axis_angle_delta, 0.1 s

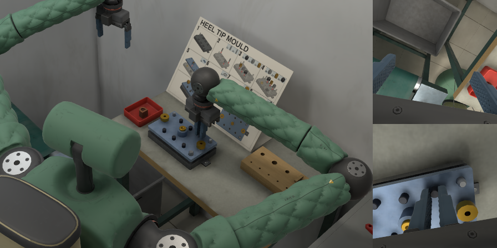R 593 -10 66, 0 0 -100, -24 -97 0, 12. L 719 439 183, 1 0 -100, 0 -100 0, 110. Camera -594 -631 1283, 65 37 -66, 54 -84 6

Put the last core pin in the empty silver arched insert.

right position: 0.0 0.1 0.0; rotation: -0.69 0.72 0.06 0.1; gripper: 2.6
left position: 0.0 0.0 0.0
